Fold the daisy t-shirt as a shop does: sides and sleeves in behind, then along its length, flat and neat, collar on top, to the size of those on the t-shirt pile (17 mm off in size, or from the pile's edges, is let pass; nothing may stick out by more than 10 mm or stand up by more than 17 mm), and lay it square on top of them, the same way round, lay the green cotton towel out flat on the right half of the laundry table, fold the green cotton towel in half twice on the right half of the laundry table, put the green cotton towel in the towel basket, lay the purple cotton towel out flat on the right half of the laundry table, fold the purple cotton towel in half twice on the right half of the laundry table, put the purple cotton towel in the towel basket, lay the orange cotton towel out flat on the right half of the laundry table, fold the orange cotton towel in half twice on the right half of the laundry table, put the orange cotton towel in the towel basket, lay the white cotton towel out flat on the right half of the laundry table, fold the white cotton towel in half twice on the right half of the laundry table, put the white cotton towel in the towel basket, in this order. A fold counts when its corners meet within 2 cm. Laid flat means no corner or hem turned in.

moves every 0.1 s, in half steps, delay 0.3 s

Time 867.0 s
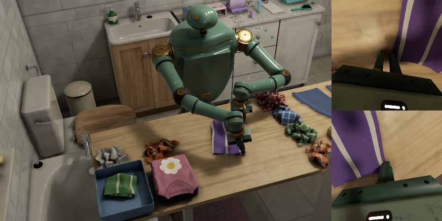C537 R573806554525597498596475490000e502748599 L581807612507600499401507511016e640761647

R502482499501502502500 L501484502500502500500
R501490502 L500492500500502500500
hold
hold
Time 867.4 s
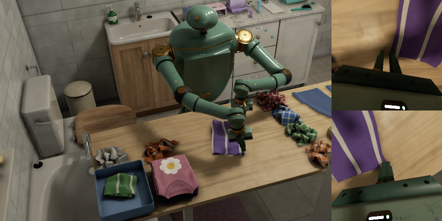C537 R573801554523597497596477488000e503745599 L581803612505600499401505513016e641759646

hold
R489494505501508502540e483492492 L501494498498508501536
R475490509502518501540e465490485 L504488491498518501500
R464484512505528503534 L504482484499528502500
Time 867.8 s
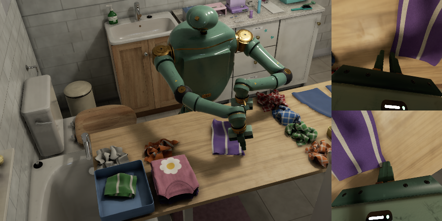C537 R574800554522597497597478487000e503744599 L581802612505600499401505514016e641758646

R459480516507534502500 L503478481497534503500
R459480518507536504500 L505478480497536503500
R459482518507536504500 L505478480497536503500
R461486517507536504500 L505480480497536503500e496510501
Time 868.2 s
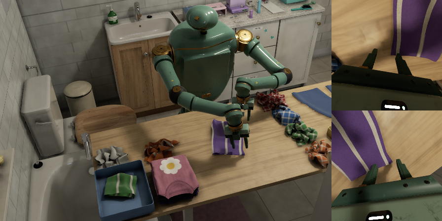C537 R568798556520598496594479472052e497743597 L582799609503600498404504529052e641758646

R462486519507538504500 L505482480496538501500
R465488522509536504500 L502486479494538502500
R467492524509536504500 L500490479495536504500
R472496526507538504500 L500494479497536503500
